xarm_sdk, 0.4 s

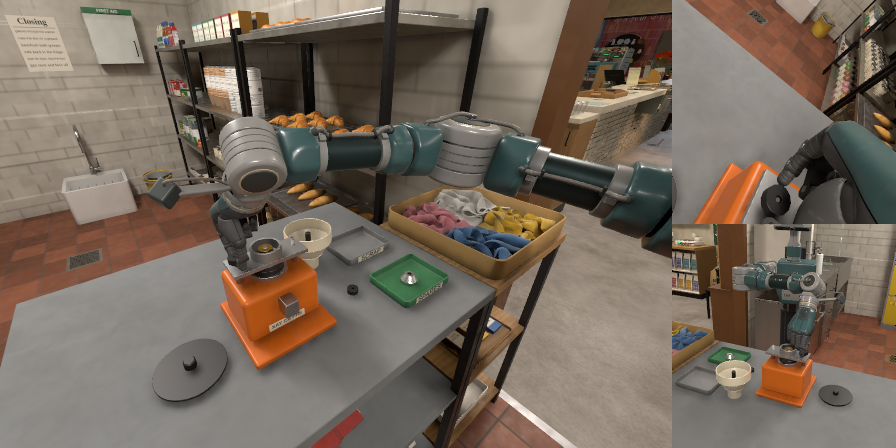R 667 95 170, 0 0 -100, 97 -25 0, 18, tips 15 23 124, 15 69 125, 6 44 74, -10 40 66, -21 39 60. Base. Camera 262 326 467, 55 -69 -48, -79 -62 -1
arm.set_servo_cartesian([667.1, 95.2, 169.6, 179.9, 0.1, 75.6])
arm.set_gripper_position(159)
arm.move_thumb(15.0, 23.5, 124.1)
arm.move_index(15.5, 69.4, 125.2)
arm.move_middle(6.2, 43.5, 74.1)
arm.move_ring(-9.8, 40.3, 66.4)
arm.move_little(-21.4, 38.9, 59.7)
base.move(0.0, 0.0, 0.0)

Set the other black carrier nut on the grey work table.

arm.set_servo_cartesian([666.9, 96.8, 169.5, 179.8, 0.1, 75.6])
arm.set_gripper_position(107)
arm.move_thumb(15.0, 27.5, 124.2)
arm.move_index(15.5, 65.5, 125.2)
arm.move_middle(6.4, 43.7, 74.0)
arm.move_ring(-9.8, 40.2, 66.5)
arm.move_little(-21.1, 38.9, 59.8)
base.move(0.0, 0.1, 0.0)
